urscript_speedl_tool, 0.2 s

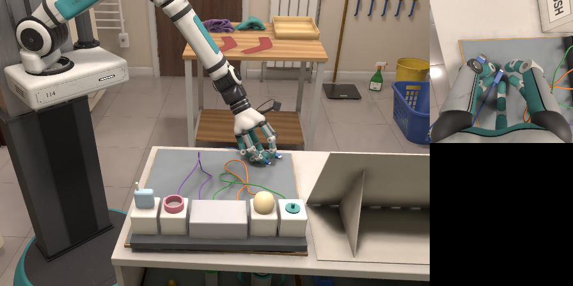R 147 674 1010, 45 77 -44, -84 20 -51, 29, tips 0 -23 147, 23 -7 147, 13 18 146, -13 18 147, -22 -8 146. Base. Camera 1560, 0 53 85, 100 0 0

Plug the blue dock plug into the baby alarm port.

speedl(in_tool([-0.020, 0.004, 0.000, 0.00, 0.00, 0.00]), a=5)
rq_move(222)
set_thumb([0.000, 0.019, 0.000])
set_index([-0.006, 0.003, 0.001])
set_middle([-0.007, -0.013, 0.000])
set_ring([0.007, -0.008, -0.001])
set_little([-0.006, -0.004, -0.001])
set_base([0.000, 0.000, 0.00])
